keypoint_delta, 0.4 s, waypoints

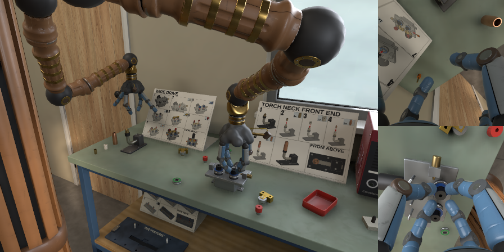R 168 497 873, 0 100 0, -90 0 -43, 29, tips 0 -25 179, 24 0 179, 0 24 179, -24 0 179. L -323 440 1445, 0 100 0, -44 0 -90, 51, tips 0 35 179, 145 0 158, 0 -35 179, -145 0 158. Base. Camera 606, 0 35 94, 100 1 0

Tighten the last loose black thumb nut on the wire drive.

R500502501474500514527500485t500505500i496500500m500495500r505500500 L500500500498500496502500504t500500500i501500500m500500500r499500499 B500500500
